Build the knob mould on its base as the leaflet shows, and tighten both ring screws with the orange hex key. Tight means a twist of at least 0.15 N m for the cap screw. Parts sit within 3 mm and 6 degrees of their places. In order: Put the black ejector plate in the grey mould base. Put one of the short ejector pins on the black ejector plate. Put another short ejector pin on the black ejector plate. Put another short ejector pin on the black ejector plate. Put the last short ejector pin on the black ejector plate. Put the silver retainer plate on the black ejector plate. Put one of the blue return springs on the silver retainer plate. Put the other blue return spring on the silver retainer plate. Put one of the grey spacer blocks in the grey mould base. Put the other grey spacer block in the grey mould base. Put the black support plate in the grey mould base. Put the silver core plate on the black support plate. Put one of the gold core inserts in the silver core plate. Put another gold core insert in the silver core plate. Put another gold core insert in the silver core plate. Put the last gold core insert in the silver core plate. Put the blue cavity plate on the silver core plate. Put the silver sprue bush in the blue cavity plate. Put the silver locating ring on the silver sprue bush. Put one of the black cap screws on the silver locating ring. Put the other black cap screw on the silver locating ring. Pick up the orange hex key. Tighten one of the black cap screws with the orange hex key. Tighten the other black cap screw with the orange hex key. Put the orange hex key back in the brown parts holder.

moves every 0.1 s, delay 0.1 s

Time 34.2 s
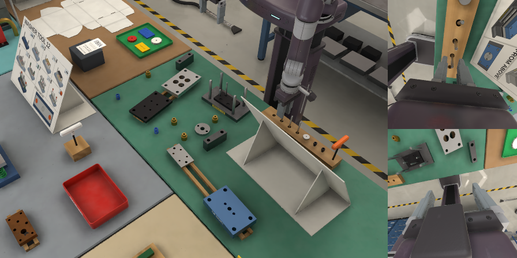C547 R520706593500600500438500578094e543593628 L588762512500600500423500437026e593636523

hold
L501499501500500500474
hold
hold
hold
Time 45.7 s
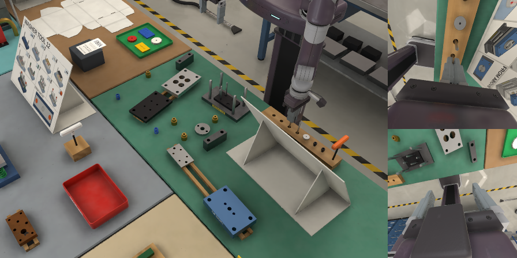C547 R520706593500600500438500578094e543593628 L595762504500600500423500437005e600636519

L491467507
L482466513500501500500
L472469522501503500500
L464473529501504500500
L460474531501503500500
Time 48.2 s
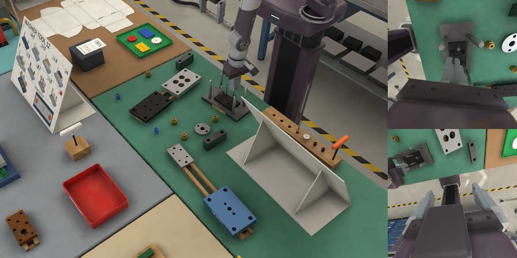C547 R520706593500600500438500578094e543593628 L543757542500600500414500449005e562633551

hold
hold
hold
hold
L501499500
hold
L501499500
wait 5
L501500500
L501502499500501500500
L501503499
L501502500
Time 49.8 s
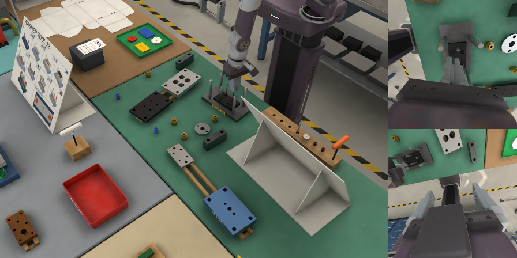C547 R520706593500600500438500578094e543593628 L543757541500600500413500450005e562633551

L501501501
L501502501
L501502501
L501502500
hold
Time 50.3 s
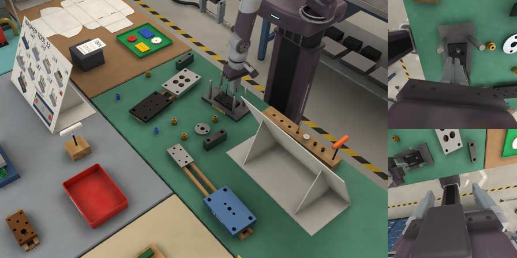C547 R520706593500600500438500578094e543593628 L543759541500600500413500450005e562635551

L501499501
hold
hold
hold
hold
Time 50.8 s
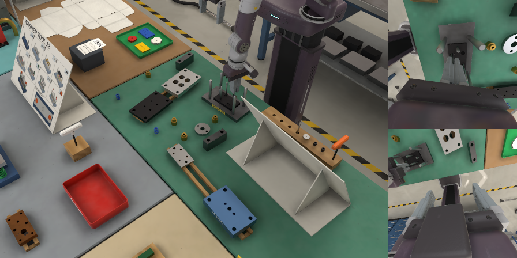C547 R520706593500600500438500578094e543593627 L543759541500600500413500450005e562635551

hold
L500499500500500500517
hold
hold
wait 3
L500489501
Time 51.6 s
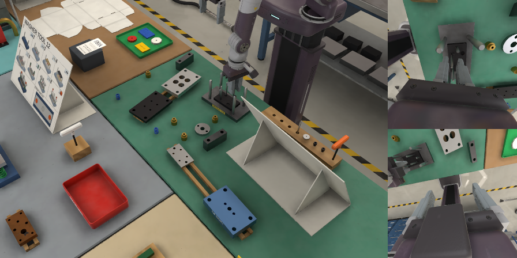C547 R520706593500600500438500578094e543593628 L543759541500600500413500450022e562635551

L500477501
L504464498
L510457493500499500504
L521463484
L531475476500498499500
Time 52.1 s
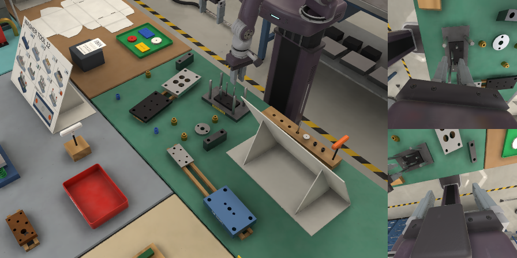C547 R520706593500600500438500578094e543593628 L545742539499600500414499449026e569623552

L536491472500497499500
L539502470500496499500
L540507469500497499500
L541507468500497499503
L541508468499496499500
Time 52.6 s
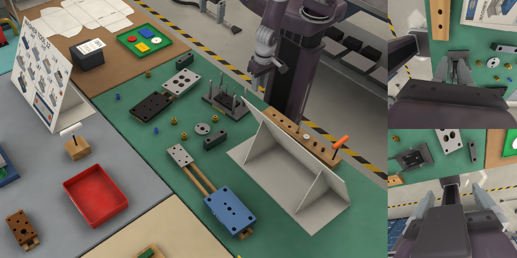C547 R520706593500600500438500578094e543593627 L567741522500600501417500444029e584618540

L541508469499496499496
L541509470499497499500
L540510470499497499500
L541509469499497499500
L540507470499497499500
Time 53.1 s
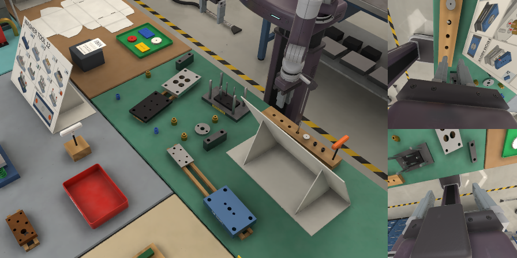C547 R520706593500600500438500578094e543593628 L586745507500600501420500440025e595622529

L534507475499497499500
L526508481499498499504
L516508489
L508507495499499499497
L503505499
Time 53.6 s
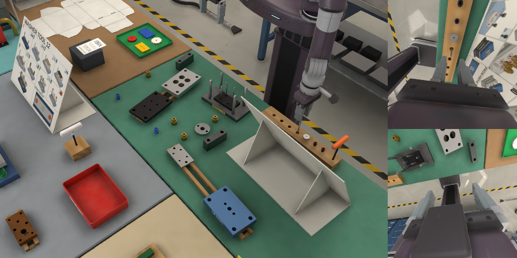C547 R520706593500600500438500578094e543593627 L600750496500600501422500437029e605627521

L501503501499500500500
L501501501
L501500501
hold
hold
hold
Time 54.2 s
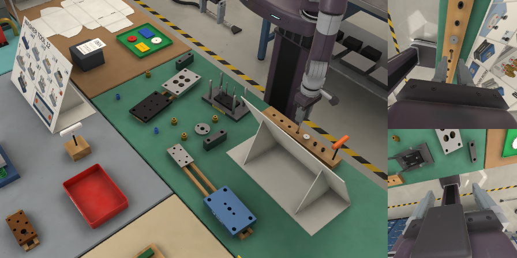C547 R520706593500600500438500578094e543593627 L601751496500600500423500437026e606629520

hold
hold
L500498502
hold
L500499502
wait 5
L502506502
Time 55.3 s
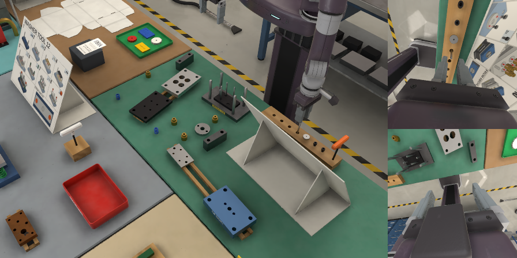C547 R520706593500600500438500578094e543593627 L601751496500600500423500437026e606628520

L502513503
L501517503
L500518502
L500514502
L500509502
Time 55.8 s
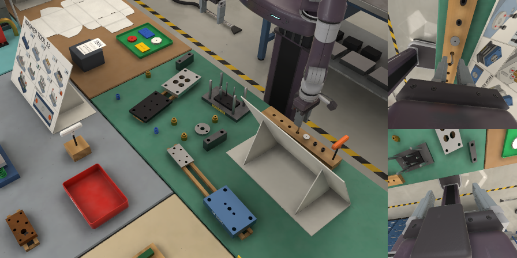C547 R520706593500600500438500578094e543593627 L601759497500600500423500437026e605635517

L501505502
L501502501
L500501501
hold
hold
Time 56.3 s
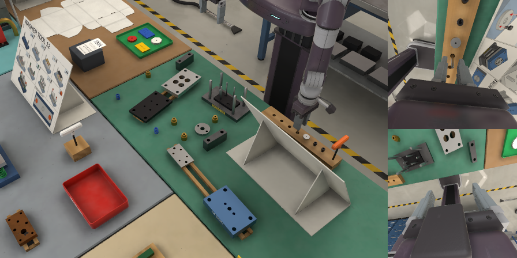C547 R520706593500600500438500578094e543593627 L601762497500600500423500437026e605638516

L500498501500500500474
hold
L501499502
hold
hold
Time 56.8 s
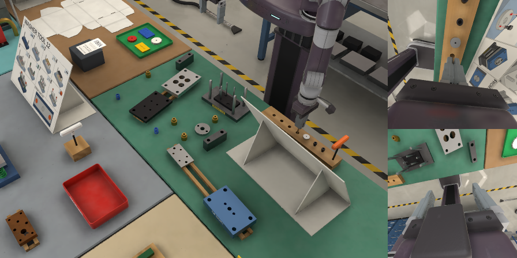C547 R520706593500600500438500578094e543593627 L601762497500600500423500437005e605638516

L500499501
hold
hold
L500487502
L499476503
L492472508
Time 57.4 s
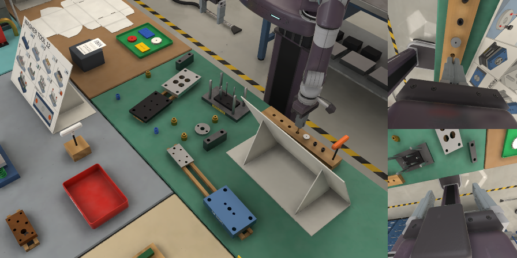C547 R520706593500600500438500578094e543593627 L601760497500600500423500437005e605636516

L481474514500499500500
L468481521
L459489525501498500500
L456493528
L457495529501498501500
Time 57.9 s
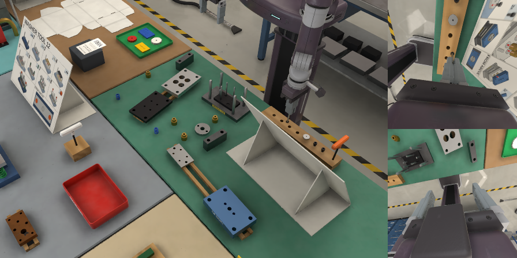C547 R520706593500600500438500578094e543593627 L588749504501600499424500435005e596626525

L458495530
L459494530500498501500
L458494529500498501500
L457494529501498501500
L457494530501498501500
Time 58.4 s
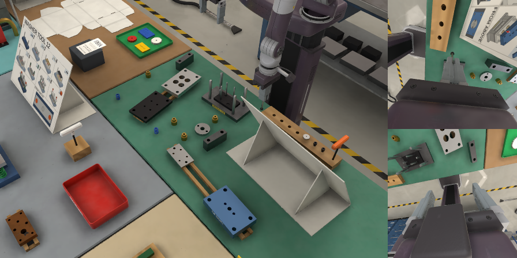C547 R520706593500600500438500578094e543593628 L565746519501600499426500433005e581623537

L456495530501498501500
L456501530501498501500
L459509528501498501500
L471519519
L485525511
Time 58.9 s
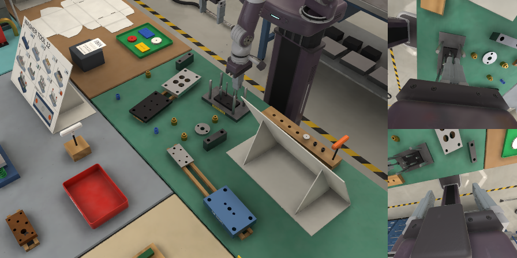C547 R520706593500600500438500578094e543593628 L540747535501600500429500430005e565628549

L494521505
L498514502
L499508500
L500504500
hold
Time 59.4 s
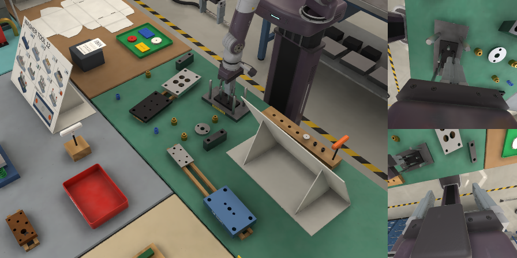C547 R520706593500600500438500578094e543593628 L537756536500600500429500430005e561635549

L501500501
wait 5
L501500500
hold
hold
hold
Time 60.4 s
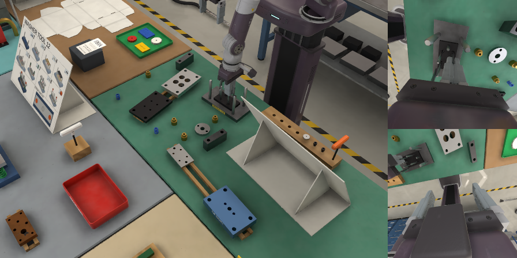C547 R520706593500600500438500578094e543593628 L537757536500600500429500430005e561635549

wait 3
L501500500
L501502500500499500500
L501502500
L501501500
L501501500
L501502501
